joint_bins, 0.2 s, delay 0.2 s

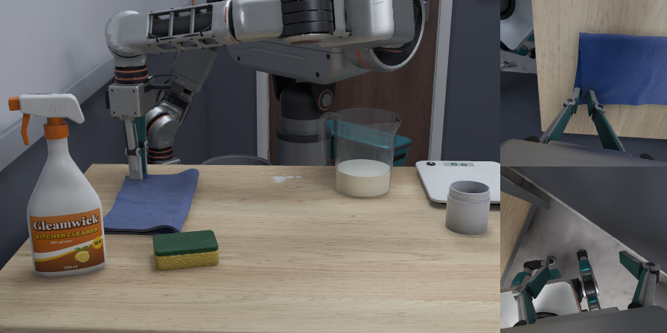R joints 8 34 -42 123 164 126 -172, 330 -218 636, 0 0 -100, 0 -100 0, 144. L joints 104 19 -104 84 -108 97 -19, 590 97 925, 0 1 -100, 79 61 0, 18. Torso joints 260. Camera 1301 1269 1394, -61 -72 -33, -76 65 -1

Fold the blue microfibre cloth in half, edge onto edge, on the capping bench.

128 128 128 128 128 128 128 255 130 129 128 128 129 130 126 10 128
